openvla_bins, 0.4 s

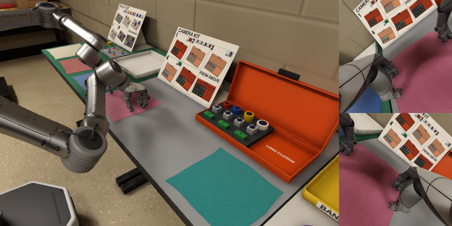R -147 -29 1052, 0 83 56, 79 -34 51, 40, tips 14 23 134, 25 79 135, 6 79 136, -10 43 71. L -269 -118 1184, 0 83 56, -79 34 -51, 39, tips 14 -23 134, 26 -78 135, 6 -78 135, -11 -44 72. Base. Camera 585, 0 -83 -56

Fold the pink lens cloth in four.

128 127 129 128 128 128 97 128 128 128 128 128 128 128 128 128 128 128 128 127 127 129 128 128 128 98 128 128 128 128 128 128 128 128 128 128 128 128 128 128 128
